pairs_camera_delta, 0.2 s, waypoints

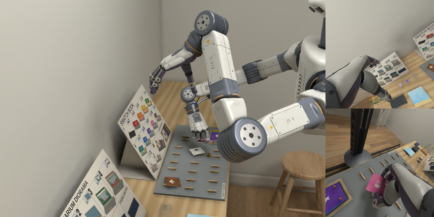R 188 148 1904, 14 85 51, 29 46 -84, 34, tips 15 14 111, 16 79 111, 6 45 63, -10 42 56, -22 42 51. L 34 -58 1223, 2 91 42, 98 7 -18, 96, tips 15 12 123, 21 -106 124, 4 -106 125, -13 -107 122, -28 -104 102. Base. Camera 1015, -2 -91 -42

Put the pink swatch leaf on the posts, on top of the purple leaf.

R: position x=+28 y=-17 z=+34 rotation rx=+3.1 ry=-19.7 rz=-8.8 grip=-15 thumb thumb_x=+1 thumb_y=+8 thumb_z=-1 index index_x=+0 index_y=-6 index_z=-1 middle middle_x=+0 middle_y=+0 middle_z=+0 ring ring_x=+0 ring_y=-1 ring_z=+1 little little_x=+0 little_y=+0 little_z=+0 | L: position x=+0 y=+0 z=+0
